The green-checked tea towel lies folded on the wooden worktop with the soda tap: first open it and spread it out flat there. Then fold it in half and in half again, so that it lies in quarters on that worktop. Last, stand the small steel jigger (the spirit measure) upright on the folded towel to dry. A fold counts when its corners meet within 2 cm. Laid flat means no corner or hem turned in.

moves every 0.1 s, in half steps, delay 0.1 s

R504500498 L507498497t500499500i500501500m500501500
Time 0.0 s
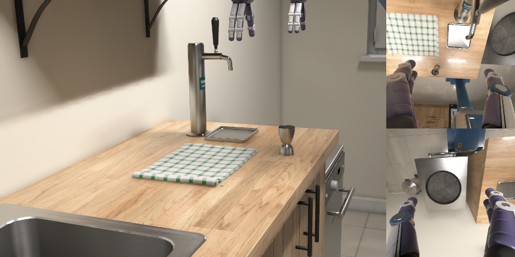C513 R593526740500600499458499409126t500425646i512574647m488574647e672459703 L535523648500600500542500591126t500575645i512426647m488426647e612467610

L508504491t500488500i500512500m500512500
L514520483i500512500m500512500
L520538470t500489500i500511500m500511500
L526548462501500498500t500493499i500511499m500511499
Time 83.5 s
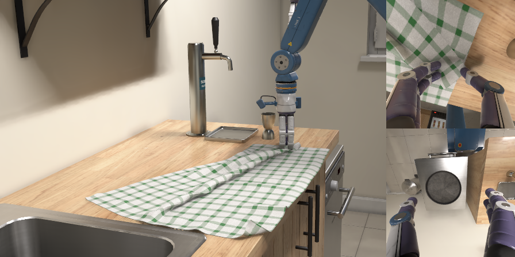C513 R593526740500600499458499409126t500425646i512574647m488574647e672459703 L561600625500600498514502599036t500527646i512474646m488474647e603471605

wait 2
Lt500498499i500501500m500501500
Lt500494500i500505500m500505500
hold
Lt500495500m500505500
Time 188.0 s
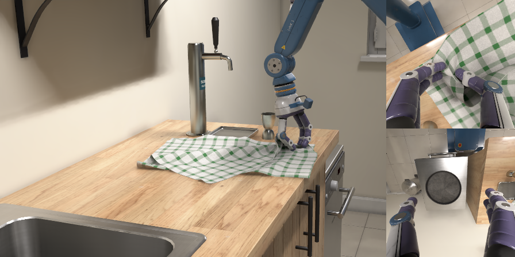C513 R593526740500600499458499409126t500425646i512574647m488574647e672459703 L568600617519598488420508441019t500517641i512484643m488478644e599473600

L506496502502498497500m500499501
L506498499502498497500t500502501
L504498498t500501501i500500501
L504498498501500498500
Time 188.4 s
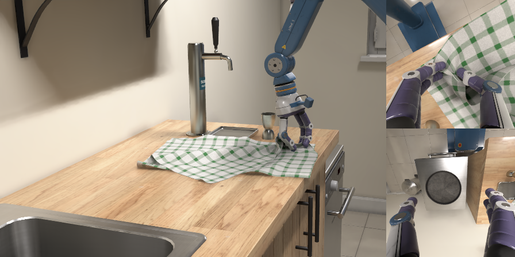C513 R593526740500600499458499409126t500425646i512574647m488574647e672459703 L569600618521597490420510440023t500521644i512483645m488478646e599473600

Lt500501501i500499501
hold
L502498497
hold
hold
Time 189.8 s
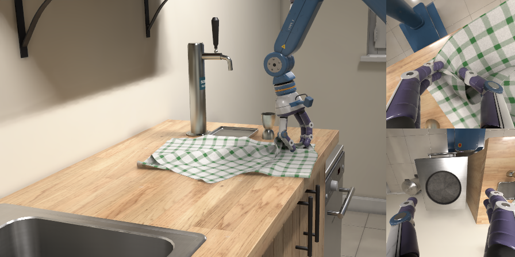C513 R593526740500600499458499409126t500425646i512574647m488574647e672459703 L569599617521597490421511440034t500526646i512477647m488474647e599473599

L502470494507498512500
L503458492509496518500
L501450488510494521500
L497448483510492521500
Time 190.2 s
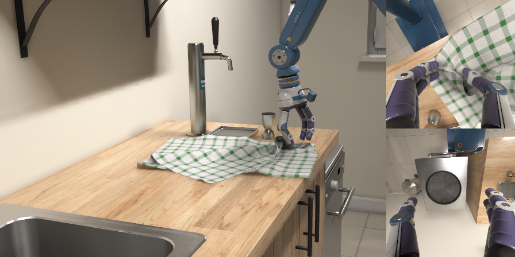C513 R593526740500600499458499409126t500425646i512574647m488574647e672459703 L568593617513599495421508440044t500531645i512470647m488470646e604468593

L480456469506490516500
L464470454502486511500
L445484439501480506500
L433492428499476502500
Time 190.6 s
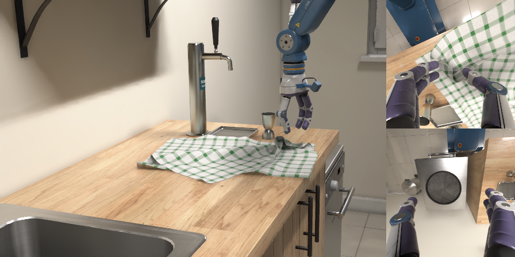C513 R594526740500600499458499409126t500425646i512574647m488574647e672459703 L564585613501600501425502434044t500531645i512470647m488470646e609466575

L431494424498476499500
L431494424497476498500
L432494425496474499500
L432494425496474499500
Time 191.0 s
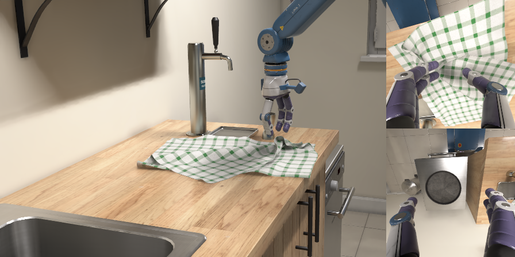C513 R593526740500600499458499409126t500425646i512574647m488574647e672459703 L548583599501600502436502423044t500531645i512470647m488470646e604477554

L429494426497474501500
L433496428498476499500
L431498427498474499500
L433502431497474501500
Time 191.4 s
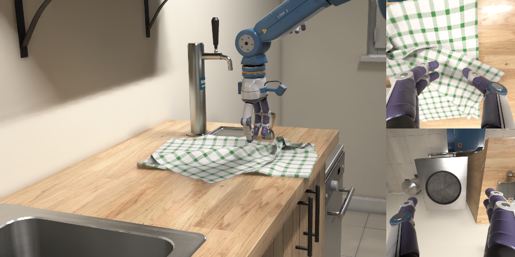C513 R593526740500600499458499409126t500425646i512574647m488574647e672459703 L533583585501600502451502413044t500531645i512470647m488470646e599485548

L437506436497474501500
L440510438497472501500
L439512440499472502500
L441512441499474502500
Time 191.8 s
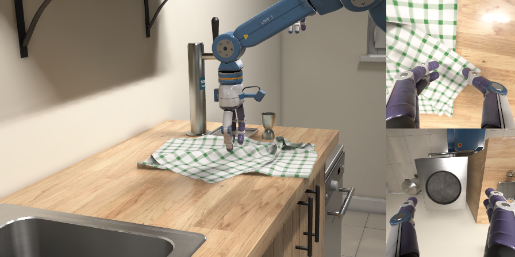C513 R593526740500600499458499409126t500425646i512574647m488574647e672459703 L517584572502600501469502405044t500531645i512470647m488470646e592491551

L446510447497476501500
L462508460497480501500
L482504476
hold
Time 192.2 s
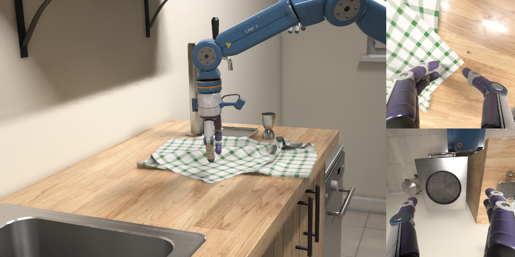C513 R593526740500600499458499409126t500425646i512574647m488574647e672459703 L505587562502600501486501401044t500531645i512470647m488470646e584499557

hold
L512494493499498502500
L512496493
hold
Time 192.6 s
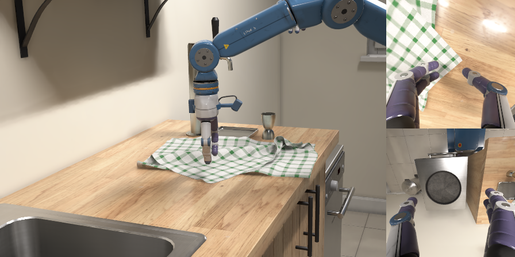C513 R593526740500600499458499409126t500425646i512574647m488574647e672459703 L504587562501600501487501401044t500531645i512470647m488470646e583500558

hold
hold
L511496495
hold
L511496498
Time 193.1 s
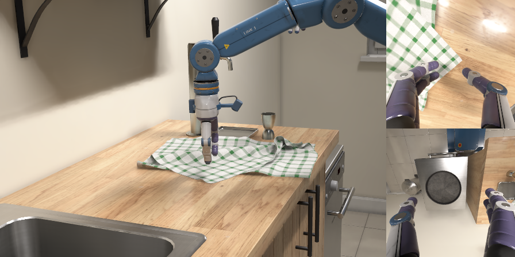C513 R593526740500600499458499409126t500425646i512574647m488574647e672459703 L504587562501600501487501401044t500531645i512470647m488470646e584500557

hold
hold
hold
L511518495500496500500i500501500
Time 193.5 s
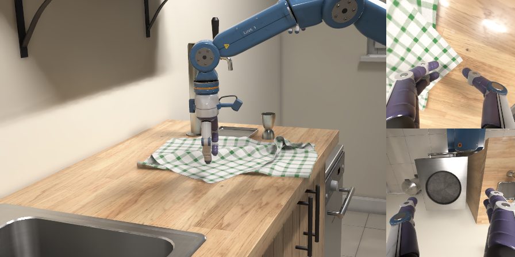C513 R593526740500600499458499409126t500425646i512574647m488574647e672459703 L504587562501600501487501401044t500531645i512470647m488470646e584500557

L511540495499494502500
L511552495
L511548495499496502500
L511536495
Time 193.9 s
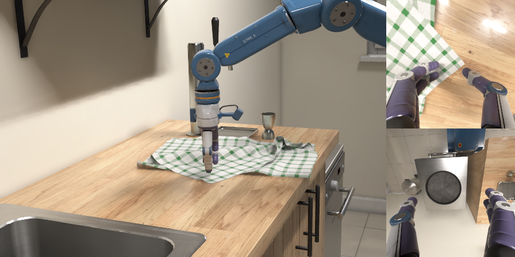C513 R593526740500600499458499409126t500425646i512574647m488574647e672459703 L504594562500600501489501401044t500531645i512470647m488470646e582502558

L511522495
L511510495
hold
hold
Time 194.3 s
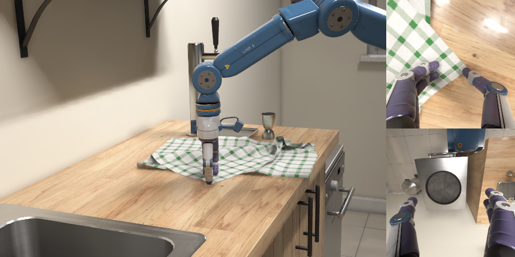C513 R593526740500600499458499409126t500425646i512574647m488574647e672459703 L504600562500600501490501400044t500531645i512471646m488470646e581505559

hold
Lt500496500i500505500m500505500
hold
Lt500496500
Lt500496500i500505500m500505500
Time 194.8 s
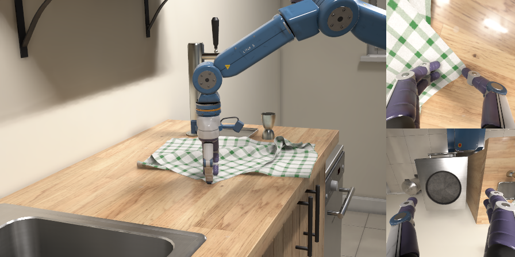C513 R593526740500600499458499409126t500425646i512574647m488574647e672459703 L504600562500600501490501400039t500529645i512474646m488473646e581505559

Lt500496500
Lt500496500i500504500m500504500
Lt500496500i500504500m500505500
Lt500496500i500504500
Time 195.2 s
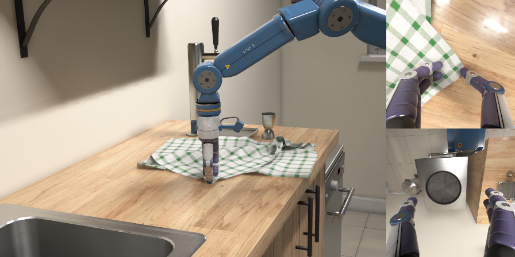C513 R593526740500600499458499409126t500425646i512574647m488574647e672459703 L504600562500600500490500400031t500526645i512478646m488477646e581505559

Lt500496500i500504500m500504500
Lt500501500i500504500m500504500
Li500504500m500504500
Li500504500m500504500
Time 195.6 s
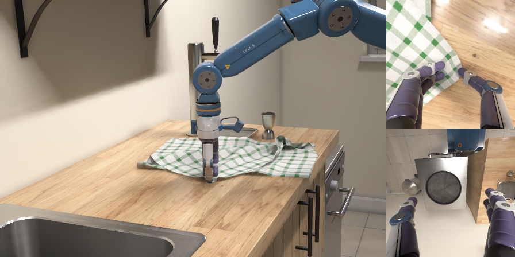C513 R593526740500600499458499409126t500425646i512574647m488574647e672459703 L504600562500600501490500400023t500523645i512483646m488483646e581505559

Li500499500m500504500
Lm500504501
Lm500504501
Lt500498500i500502500m500502499
Lt500488496i500510497m500508496
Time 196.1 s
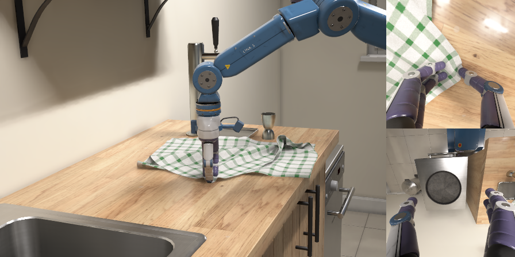C513 R593526740500600499458499409126t500425646i512574647m488574647e672459703 L504600563499600501490501401022t500524645i512482646m488487647e581505559

Lt500480492i500517494m500514493
Lt500479492i500517494m500515494
Li500512496m500511496
Lt500490497i500509497m500510497
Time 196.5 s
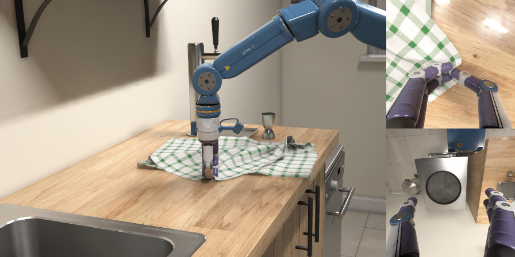C513 R593526740500600499458499409126t500425646i512574647m488574647e672459703 L504601562500600501490501401000t500509640i512496642m488496642e581505559

Lt500489496m500511496
Lt500488495i500510496
Lm500512495
Lt500487494i500511495
Lm500513494
Lt500486494
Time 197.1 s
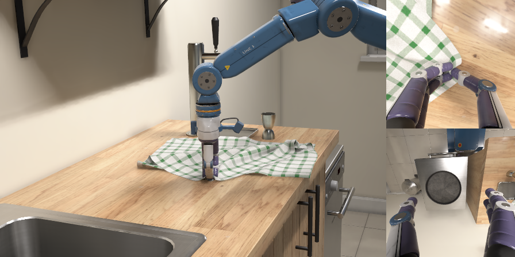C513 R593526740500600499458499409126t500425646i512574647m488574647e672459703 L504601562500600501490501401000t500509642i512496644m488496644e581505559

Li500511495
Lt500486493
Li500512495m500514494
Lt500486493
Li500512494
Lt500485492i500512494m500514493
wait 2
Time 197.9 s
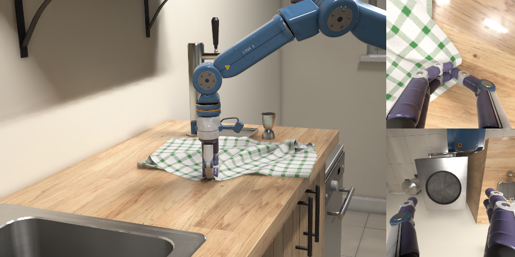C513 R593526740500600499458499409126t500425646i512574647m488574647e672459703 L504601562500600501490501401000t500509642i512497644m488497645e581505559

hold
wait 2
L509490494
L509480497
L510466499
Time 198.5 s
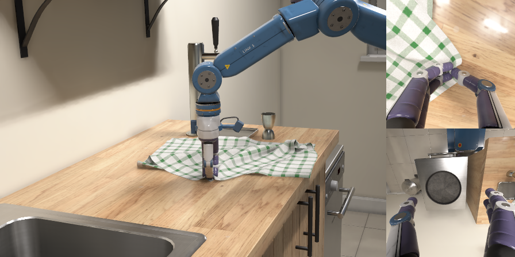C513 R593526740500600499458499409126t500425646i512574647m488574647e672459703 L504600562500600501490501401000t500509642i512497644m488497645e581505559

L509456501498500499500i500512494
L508446503
L508442506
L508448506500500500500
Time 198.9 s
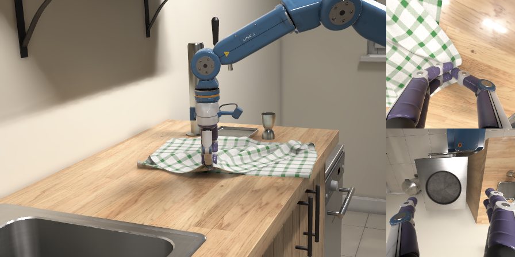C513 R593526740500600499458499409126t500425646i512574647m488574647e672459703 L504591564500600500489500401000t500509642i512497644m488497645e582501559

L508458503500502500500
L510474499
hold
L509496494
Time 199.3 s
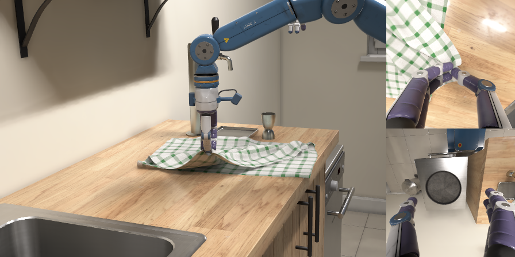C513 R593526740500600499458499409126t500425646i512574647m488574647e672459703 L503584566500600501488501401000t500509642i512497644m488497645e584497559

hold
hold
hold
L506478509
L502458526498500499500
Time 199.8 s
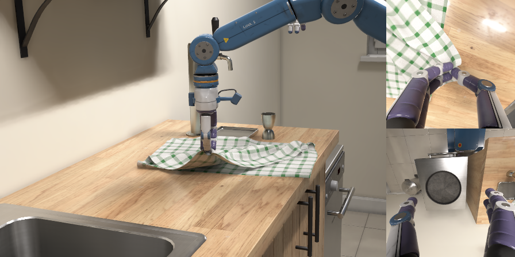C513 R593526740500600499458499409126t500425646i512574647m488574647e672459703 L503584566500600501488501401000t500509642i512497644m488497645e584497559

L501442542498502499500
L499436552500504500500
L497438558500504500500
L495442564500504500500
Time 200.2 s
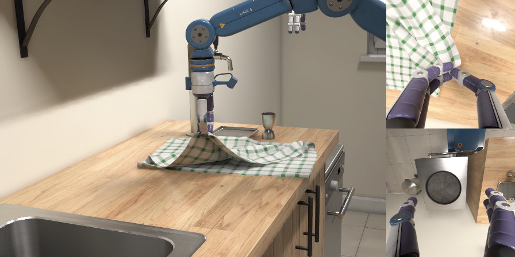C513 R593526740500600499458499409126t500425646i512574647m488574647e672459703 L501574574500600500486500401000t500509642i512497644m488497645e584493566

L496452570
L495460576502502501500
L495470579502502501500
L497482583500504500500m500514493
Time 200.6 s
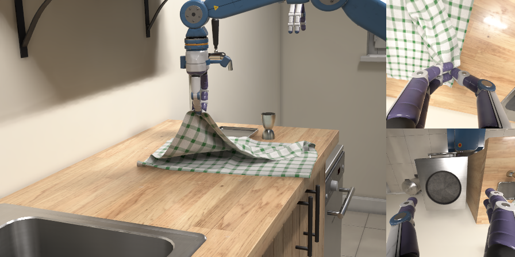C513 R593526740500600499458499409126t500425646i512574647m488574647e672459703 L499564590500600500483500401000t500509642i512497644m488497645e583491578

L501494580
L503502582501502503500
L506512584498504506500
L508522580499504509500
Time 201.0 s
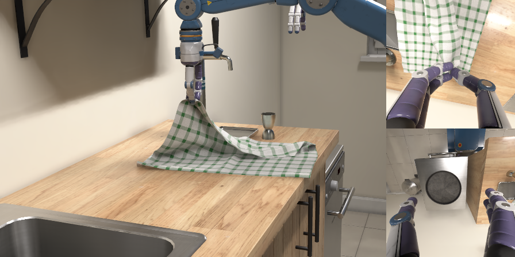C513 R593526740500600499458499409126t500425646i512574647m488574647e672459703 L495560608499600500481500402000t500509642i512497644m488497645e580495591

L508530578501502510500
L507538575502502511500
L508548573503504509500
L510556567506504509500
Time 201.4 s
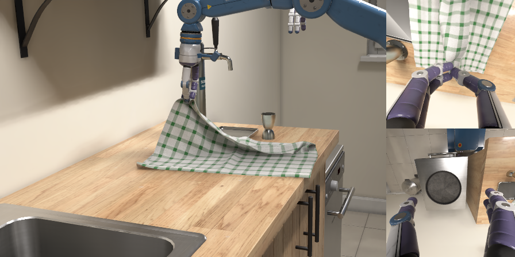C513 R593526740500600499458499409126t500425646i512574647m488574647e672459703 L492564627489599500478498402000t500509642i512497644m488497645e580498602

L514566562506504509500
L515572556506504509500
L516578552506504506500
L515582542506504506500
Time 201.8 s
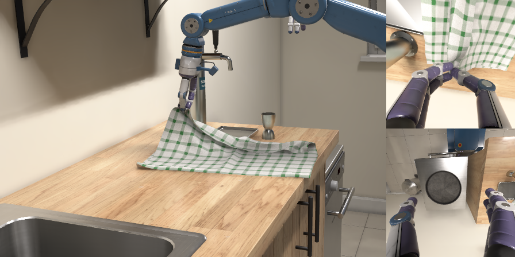C513 R593526740500600499458499409126t500425646i512574647m488574647e672459703 L489574642481598505475500403000t500509642i512497644m488497645e580502610

L519584532505504503500
L521576519502504501500
L524566507500504500500
L528554497498504499500
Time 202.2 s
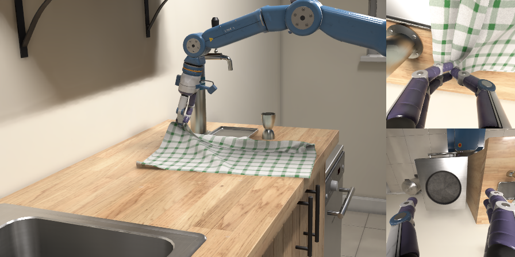C513 R593526740500600499458499409126t500425646i512574647m488574647e672459703 L486587652476597509473502404000t500509642i512497644m488497645e578511615

L533540491
hold
L534522485
L534522485497500493500
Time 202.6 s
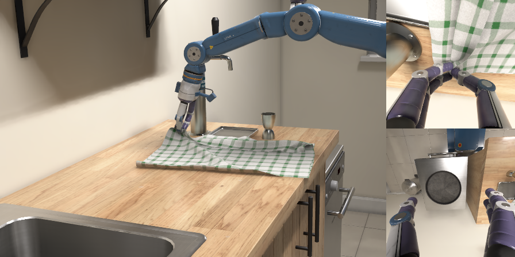C513 R593526740500600499458499409126t500425646i512574647m488574647e672459703 L485592654473596510471502404000t500509642i512497644m488497645e578513616

hold
hold
hold
L540528484
hold
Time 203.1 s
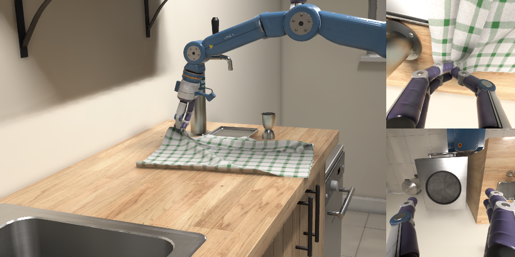C513 R593526740500600499458499409126t500425646i512574647m488574647e672459703 L485591654473596510471502404000t500509642i512497644m488497645e578513616

L538528482
hold
hold
hold
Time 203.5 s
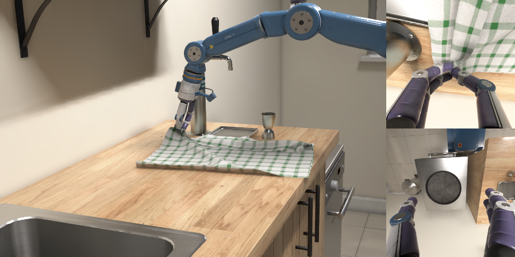C513 R593526740500600499458499409126t500425646i512574647m488574647e672459703 L485591653473596510471502404000t500509642i512497644m488497645e578512616

L538530490497496493500
L539532492500494493500
L537534496502492494500
L536536497502490494500
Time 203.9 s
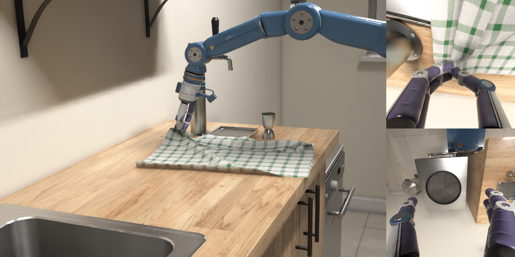C513 R593526740500600499458499409126t500425646i512574647m488574647e672459703 L486592654472595511474503404000t500509642i512497644m488497645e578512616

L536538500502488494500
L536536500503490495500
L536534497503492495500
L535530495502492494500
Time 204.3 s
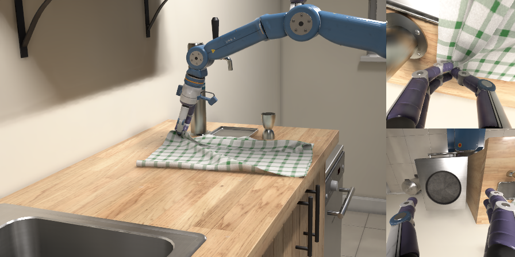C513 R593526740500600499458499409126t500425646i512574647m488574647e672459703 L486595657470595512481507402000t500509642i512497644m488497645e578513618

hold
hold
L534526485
hold
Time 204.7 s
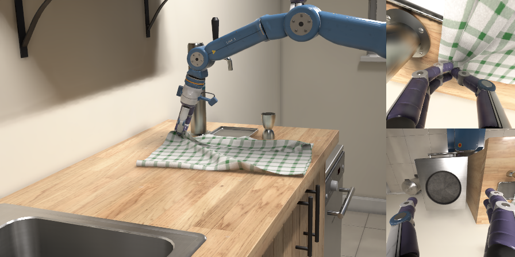C513 R593526740500600499458499409126t500425646i512574647m488574647e672459703 L485595658470594513484508402000t500509642i512497644m488497645e578514618

hold
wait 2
L537528484t500491496i500505497m500507496
Lt500504501i500491501m500492500
Lt500513503i500482502m500483502
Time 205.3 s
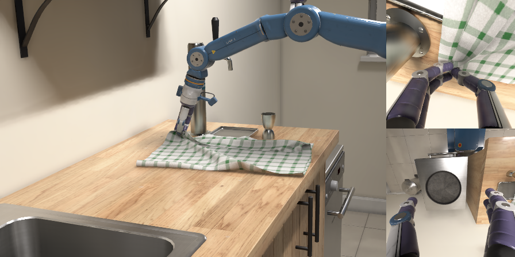C513 R593526740500600499458499409126t500425646i512574647m488574647e672459703 L485595658470594513483508402000t500509642i512497644m488497645e578514618

Lt500515503i500481502m500481502
Li500486502m500486502
Lt500505501i500494501m500494501
hold
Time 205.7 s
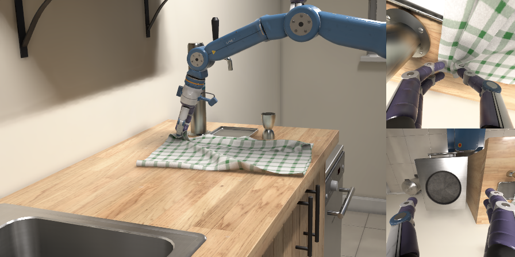C513 R593526740500600499458499409126t500425646i512574647m488574647e672459703 L485595658470594513483508402026t500522645i512479646m488479647e578514618

hold
hold
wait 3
L534526485
hold
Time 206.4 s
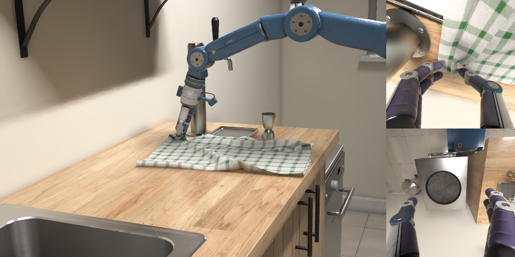C513 R593526740500600499458499409126t500425646i512574647m488574647e672459703 L485595658470594513483508402029t500524646i512478647m488478647e578514618

hold
L537526484
hold
hold
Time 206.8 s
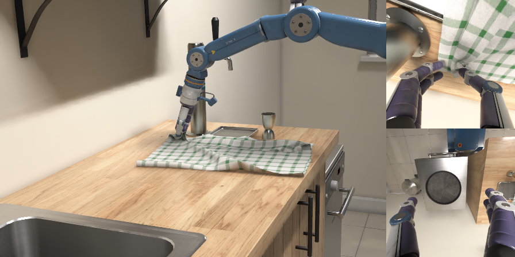C513 R593526740500600499458499409126t500425646i512574647m488574647e672459703 L485595658469594513483508402029t500524646i512478647m488478647e578514618

hold
L538514482494500491500
L539498481
L541484475493500488500
L546482464491502484500
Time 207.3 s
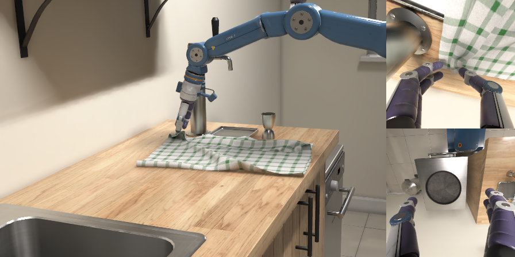C513 R593526740500600499458499409126t500425646i512574647m488574647e672459703 L485591658470595512483507402029t500524646i512478647m488478647e579512618

L551482445489506481500
L557486430488508475500
L561488416487510469500
L566492409485512468500
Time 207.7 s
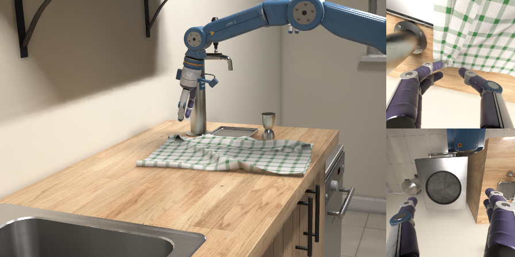C513 R593526740500600499458499409126t500425646i512574647m488574647e672459703 L488580649478597508480504402029t500524646i512478647m488478647e579506614

L565496407486512474500
L565502407490512479500
L562502404492512483500
L559502405493510486500
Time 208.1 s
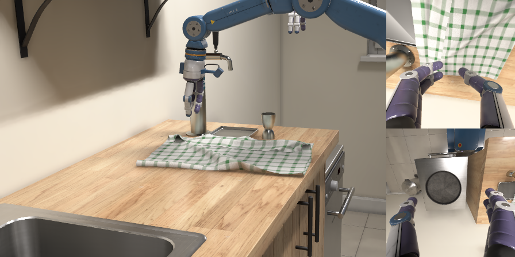C513 R593526740500600499458499409126t500425646i512574647m488574647e672459703 L495574632490599504471501404029t500524646i512478647m488478647e581497605

L559504402493510488500
L557502405493510488500
L546498418495508489500
L534494436497506493500
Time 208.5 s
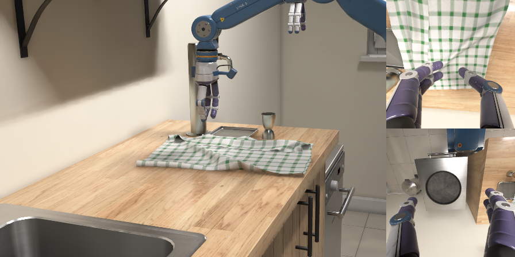C513 R593526740500600499458499409126t500425646i512574647m488574647e672459703 L506574613498600501464500407029t500524646i512478647m488478647e585487591

L521496461
L510496482
hold
L504498498497500501500
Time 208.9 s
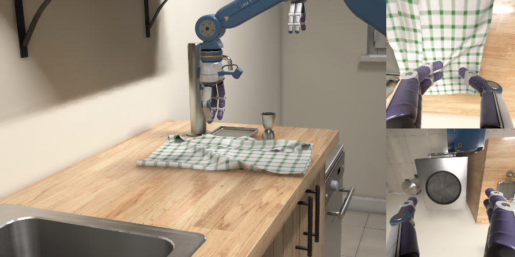C513 R593526740500600499458499409126t500425646i512574647m488574647e672459703 L508574607500600501462501408029t500524646i512478647m488478647e586485584

hold
L506500494500498500500t500505500i500495500m500494500
L505504489500486500500t500517500i500483500m500482500
L506510484500470500500t500528500i500472500m500472500
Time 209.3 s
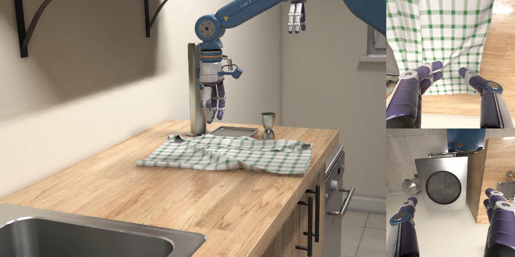C513 R593526740500600499458499409126t500425646i512574647m488574647e672459703 L508574607500600500463500407034t500526646i512475647m488475647e586485585

L506516480498458499500t500525500i500474500m500475500
L506520477498450499500i500483499m500484499
L505522475500446500500
L506524473499444502500
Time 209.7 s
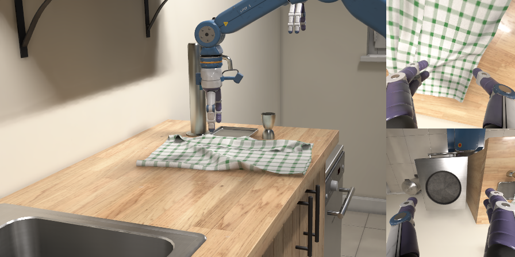C513 R593526740500600499458499409126t500425646i512574647m488574647e672459703 L508578604500600500493500400087t500553646i512448647m488449647e585487583

L505524475499446502500
L507524476500446500500
L507522476500446500500
L505522475500446500500
